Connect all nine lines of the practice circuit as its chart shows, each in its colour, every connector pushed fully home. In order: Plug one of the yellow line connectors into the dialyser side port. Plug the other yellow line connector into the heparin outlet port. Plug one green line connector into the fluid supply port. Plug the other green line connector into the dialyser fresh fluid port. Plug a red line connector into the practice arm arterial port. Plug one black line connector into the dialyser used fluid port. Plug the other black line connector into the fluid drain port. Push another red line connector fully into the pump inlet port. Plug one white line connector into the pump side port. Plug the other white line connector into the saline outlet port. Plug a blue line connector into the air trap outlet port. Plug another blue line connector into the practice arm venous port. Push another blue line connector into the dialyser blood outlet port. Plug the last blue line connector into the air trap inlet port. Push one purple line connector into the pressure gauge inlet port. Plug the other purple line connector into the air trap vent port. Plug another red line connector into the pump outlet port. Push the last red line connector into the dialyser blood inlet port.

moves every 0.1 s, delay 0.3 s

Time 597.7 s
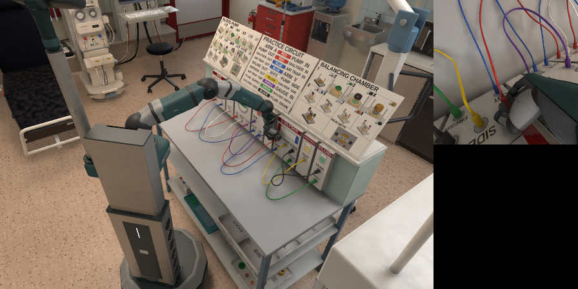C540 R584753555572565474458570557004t522534605i518560608m506545563e489656526

R496501496i500501500m500500507
R497499498i500499500m500501506
hold
R500500500t500501500
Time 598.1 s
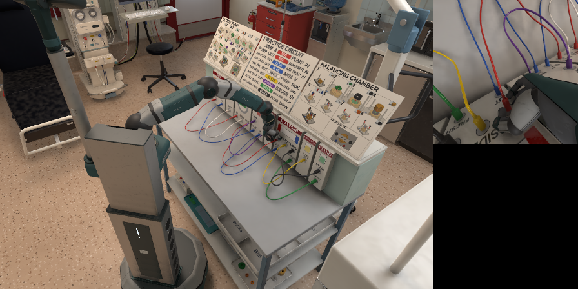C540 R583754554572565473458570558014t518527606i517568608m507544570e489655525

Rm500500501
R499499500
R493496500
R486492499
R479487494
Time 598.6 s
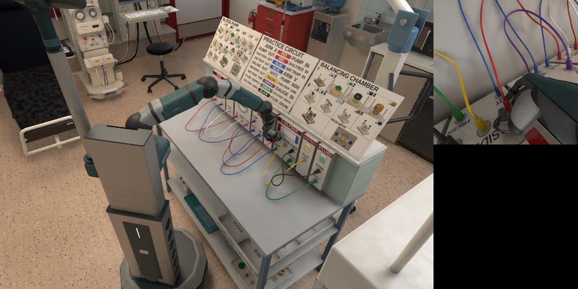C540 R583754553571565473458570558014t518527607i517567608m507544574e489654525

R474483488
R467481481
R462480476500501500500
R459480474500502501500
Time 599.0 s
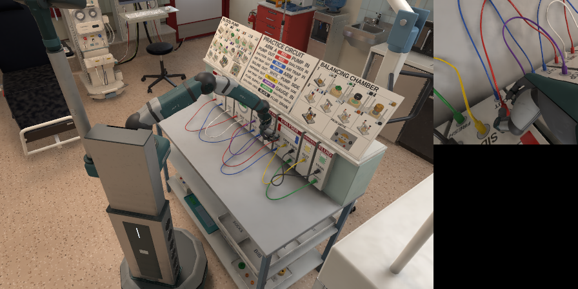C540 R576750552572565474458570558013t518527607i517567608m507544574e484644523

R459481474500502501500
R459481473500502501500
R459481473500502501500
R459480472500503501500
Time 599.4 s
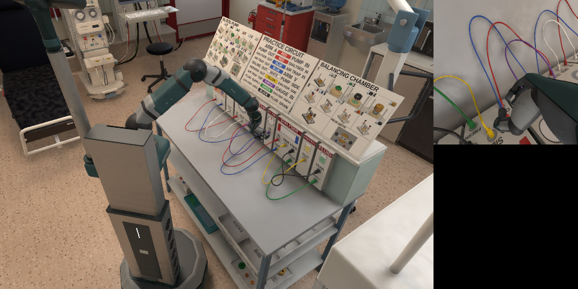C540 R558740541571564472460570559013t518527607i517567608m507544574e473627517

R459480472500503501500
R459482472500503501500
R461483473500503501500
R463484475500503501500
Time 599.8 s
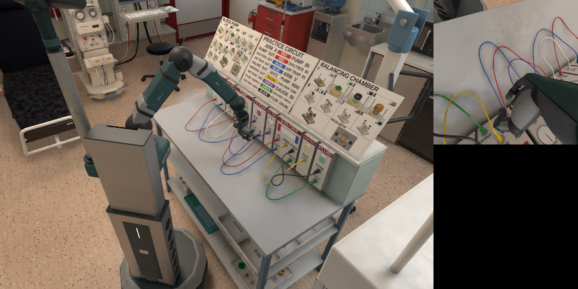C540 R542733530571564470461570560013t518527607i517567608m507544574e458614510

R466485477500503501500
R472489481500503501500
R480493485500503501500
R490497491
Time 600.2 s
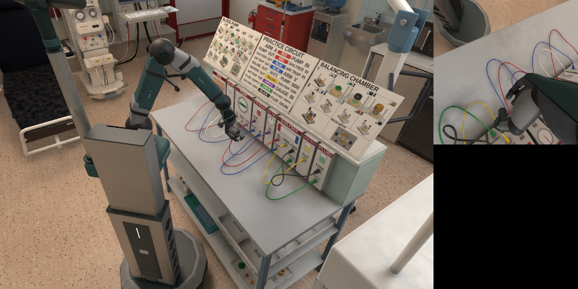C540 R524725519569564467464570561013t518527607i517567608m507544574e443605503

hold
hold
hold
R510505506500499500500
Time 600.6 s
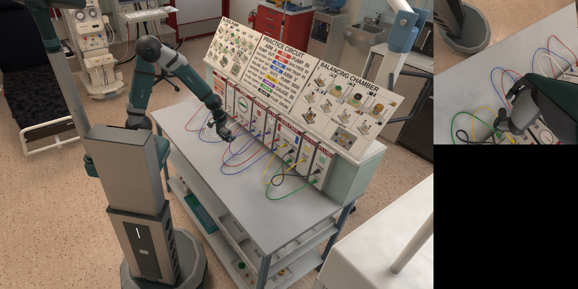C540 R518723515568565466465570562013t518527607i517567608m507544574e437603501

R521510513500498500500
R532514521500497500500
R538515526500497500500
R541516529500497500500
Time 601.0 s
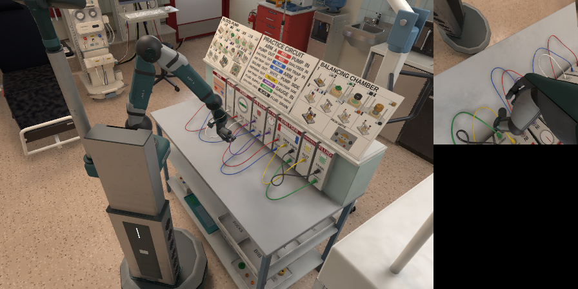C540 R522725517568565466464570562013t518527607i517567608m507544574e442605503

R542516531500496499500
R543517530500497499500
R543519529500497499500
R542519527500497499500
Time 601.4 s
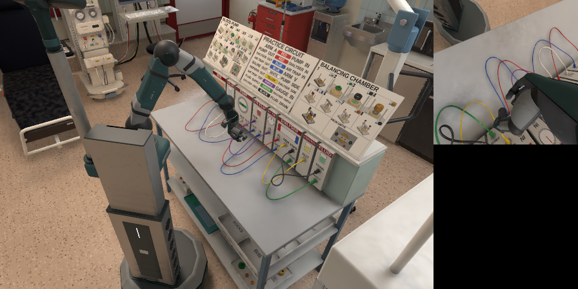C540 R537731527569565469461570560013t518527607i517567608m507544574e459614510

R541517527
R540517526500498499500
R539519525500498499500
R538520524500498499500
